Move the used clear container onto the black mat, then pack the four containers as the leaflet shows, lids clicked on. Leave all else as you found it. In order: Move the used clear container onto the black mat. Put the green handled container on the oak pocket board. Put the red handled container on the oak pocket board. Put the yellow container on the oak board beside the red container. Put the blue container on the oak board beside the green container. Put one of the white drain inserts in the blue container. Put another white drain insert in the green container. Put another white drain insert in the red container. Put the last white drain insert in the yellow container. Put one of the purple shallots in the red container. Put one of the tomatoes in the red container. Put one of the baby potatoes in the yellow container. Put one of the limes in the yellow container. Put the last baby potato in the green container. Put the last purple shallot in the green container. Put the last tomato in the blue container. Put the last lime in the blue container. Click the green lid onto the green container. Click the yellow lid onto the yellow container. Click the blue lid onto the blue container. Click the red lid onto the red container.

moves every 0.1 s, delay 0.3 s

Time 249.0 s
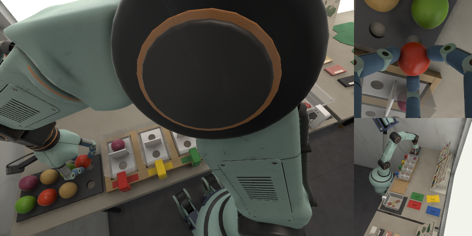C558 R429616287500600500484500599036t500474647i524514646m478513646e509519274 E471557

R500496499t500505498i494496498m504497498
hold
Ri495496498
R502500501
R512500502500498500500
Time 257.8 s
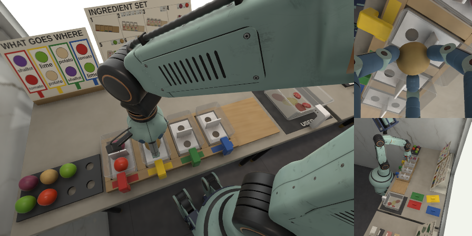C558 R484612297500600499468500595038t500473647i524514646m477513646e551508263 E471557

Rt500499500i501501500m499501500
Rt500497500i503502500m497502500
Rt500497500i502501500
hold
Ri500499500
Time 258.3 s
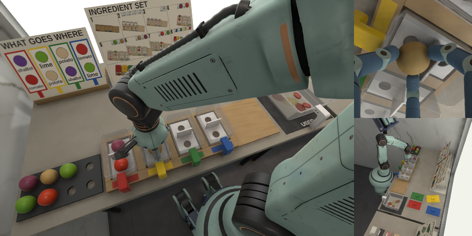C558 R483620297500600500468500595040t500472647i525515646m477514646e548508265 E471557

Rm497501500
Rt500497501
hold
Rm497501501
R499498499t500497500m497501501
R496489497m496501501
R492479494t500497500m499500500
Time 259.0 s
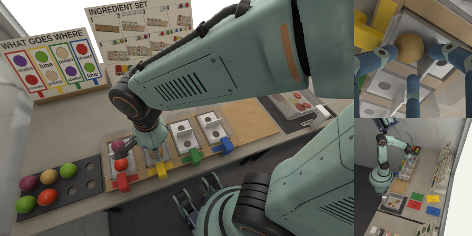C558 R483620297500600500468500595043t500470647i526514646m475514646e548508265 E471557

R479478488500502500500t500499500i500501500
R466483481500503500500i501501500m500501500
R458490478500503500500t500501500
R455495478499503500500
R454499479499504501500
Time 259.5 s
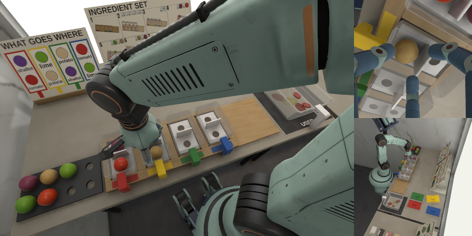C558 R474611292500600501470500596047t500467647i526515646m473515646e547509267 E471557

R453502481499504501500
R451502486499503501500
R448502492500503501500i501501500
R447501497500503501500
R448502501500503501500
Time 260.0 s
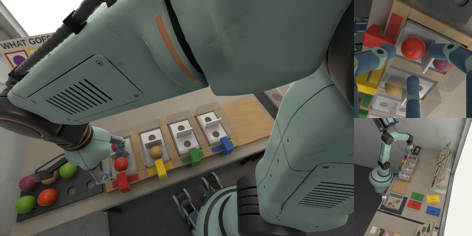C558 R449610281501600500477500597047t500468647i527515646m473516646e527512271 E471557

R449504504500503501500
R452506505500503501500
R464510505500503501500
R478513504
R490509502
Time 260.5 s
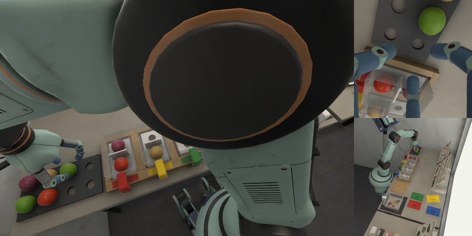C558 R421611282501600500483500598048t500468647i528516646m473516646e503522273 E471557

hold
hold
hold
R501509500
R502519500
